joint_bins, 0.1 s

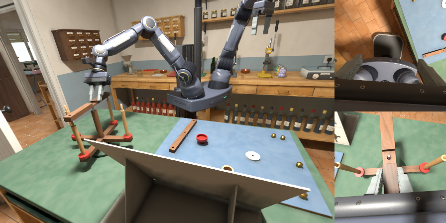R joints -25 -26 -111 81 7 46 119, 33 -750 244, 41 -41 -81, -70 -72 1, 27. L joints -46 27 2 60 -15 108 45, 377 -8 469, 0 0 -100, 0 -100 0, 110. Torso joints 593. Base. Camera 766 -880 459, -74 53 -42, 61 79 -7

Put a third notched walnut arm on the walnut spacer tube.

127 127 127 129 128 127 128 0 128 128 128 128 128 128 128 255 128 128 128 128
